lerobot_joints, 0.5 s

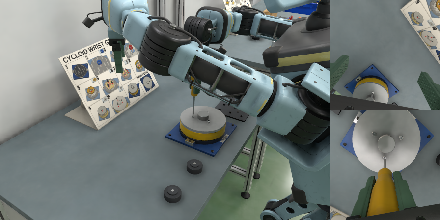R joints 115 7 -82 95 -86 98 38, 421 40 193, 0 0 -100, -78 63 0, 27. L joints 134 19 -100 54 -72 100 71, 618 188 302, 0 0 -100, 60 -80 0, 110. Torso joints 447. Base. Camera 12 855 688, 46 -70 -54, -84 -54 0
{"right_j1.pos": 115.0, "right_j2.pos": 7.0, "right_j3.pos": -82.0, "right_j4.pos": 95.3, "right_j5.pos": -86.2, "right_j6.pos": 98.1, "right_j7.pos": 37.5, "right_grip.pos": 24, "left_j1.pos": 133.5, "left_j2.pos": 19.4, "left_j3.pos": -100.2, "left_j4.pos": 53.9, "left_j5.pos": -71.6, "left_j6.pos": 99.7, "left_j7.pos": 71.0, "left_grip.pos": 100, "t1.pos": 447.1, "forward.pos": 0.0, "left.pos": 0.0, "turn_left.pos": 0.0}

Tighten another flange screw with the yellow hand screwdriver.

{"right_j1.pos": 114.0, "right_j2.pos": 7.0, "right_j3.pos": -80.9, "right_j4.pos": 95.5, "right_j5.pos": -87.0, "right_j6.pos": 99.1, "right_j7.pos": -16.9, "right_grip.pos": 0, "left_j1.pos": 133.6, "left_j2.pos": 19.4, "left_j3.pos": -100.1, "left_j4.pos": 53.9, "left_j5.pos": -71.6, "left_j6.pos": 99.7, "left_j7.pos": 71.0, "left_grip.pos": 100, "t1.pos": 446.8, "forward.pos": -0.2, "left.pos": -0.1, "turn_left.pos": 0.0}
